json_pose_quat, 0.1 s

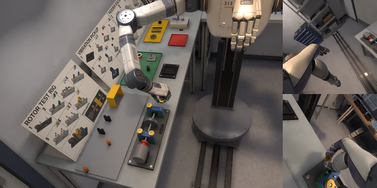R 481 -303 83, 0 1 -100, -50 87 1, 16, tips 15 29 124, 24 59 125, 6 61 125, -10 41 58, -21 41 52. L 508 -7 487, 0 0 -100, -100 0 0, 96, tips 15 12 123, 21 -106 124, 4 -106 125, -13 -107 122, -28 -104 102. Base. Camera 1190 -36 948, -61 -32 -73, -30 94 -16
{"right": {"position": [0.481, -0.303, 0.083], "rotation": [0.001, -0.256, 0.967, 0.003], "gripper": 0.016, "thumb": [0.015, 0.029, 0.124], "index": [0.024, 0.059, 0.125], "middle": [0.006, 0.061, 0.125], "ring": [-0.010, 0.041, 0.058], "little": [-0.021, 0.041, 0.052]}, "left": {"position": [0.508, -0.007, 0.487], "rotation": [0.000, -0.707, 0.707, 0.000], "gripper": 0.096, "thumb": [0.015, 0.012, 0.123], "index": [0.021, -0.106, 0.124], "middle": [0.004, -0.106, 0.125], "ring": [-0.013, -0.107, 0.122], "little": [-0.028, -0.104, 0.102]}, "base": [0.000, 0.000, 0.000]}

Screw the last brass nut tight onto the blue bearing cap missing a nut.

{"right": {"position": [0.503, -0.299, 0.103], "rotation": [0.001, -0.417, 0.909, 0.001], "gripper": 0.001, "thumb": [0.016, 0.045, 0.120], "index": [0.023, 0.053, 0.123], "middle": [0.005, 0.051, 0.121], "ring": [-0.010, 0.041, 0.057]}}
